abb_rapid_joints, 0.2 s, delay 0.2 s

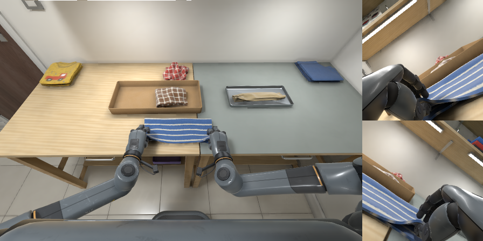R joints 35 59 -99 113 -49 -77 130, 462 -131 32, 62 5 -79, 79 -5 61, 10, tips 17 36 122, 25 62 124, 6 62 124, -13 41 62. L joints -3 52 -56 110 -64 -51 114, 471 154 32, 61 -6 -79, -79 -4 -61, 9, tips 17 -36 122, 25 -62 124, 6 -62 124, -13 -41 63. Torso joints 669. Base. Head 0 54. Camera 123 0 634, 58 0 -81, 0 -100 0
T_ROB_R: MoveAbsJ [35.1,58.7,-99.5,112.5,-49.0,-77.2,129.7], vmax, fine, tool0;
T_ROB_R: g_MoveTo 10.1;
T_ROB_R: Set_thumb [17.2,35.6,122.3];
T_ROB_R: Set_index [24.9,62.2,124.4];
T_ROB_R: Set_middle [5.6,62.1,123.9];
T_ROB_R: Set_ring [-13.2,40.6,62.2];
T_ROB_L: MoveAbsJ [-2.9,51.6,-55.6,109.8,-64.3,-50.8,114.4], vmax, fine, tool0;
T_ROB_L: g_MoveTo 9.0;
T_ROB_L: Set_thumb [17.3,-36.3,122.5];
T_ROB_L: Set_index [24.9,-62.0,124.1];
T_ROB_L: Set_middle [5.6,-61.6,124.0];
T_ROB_L: Set_ring [-13.2,-40.8,62.9];
Set_torso [669.3];
Set_base [0.0,0.0,0.0];
Set_head [-0.1,54.4];

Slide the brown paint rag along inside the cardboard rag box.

T_ROB_R: MoveAbsJ [33.3,62.2,-100.3,115.9,-51.4,-78.0,130.2], vmax, fine, tool0;
T_ROB_R: g_MoveTo 23.0;
T_ROB_R: Set_thumb [17.3,26.6,123.5];
T_ROB_R: Set_index [25.7,67.1,124.5];
T_ROB_R: Set_middle [5.6,66.4,124.3];
T_ROB_R: Set_ring [-13.3,40.2,65.9];
T_ROB_L: MoveAbsJ [-6.3,55.0,-54.8,112.6,-66.3,-51.2,116.6], vmax, fine, tool0;
T_ROB_L: g_MoveTo 23.9;
T_ROB_L: Set_thumb [17.0,-26.8,123.2];
T_ROB_L: Set_index [25.2,-66.5,124.5];
T_ROB_L: Set_middle [5.6,-66.8,124.8];
T_ROB_L: Set_ring [-13.2,-40.7,67.1];
Set_base [-0.1,0.0,0.0];
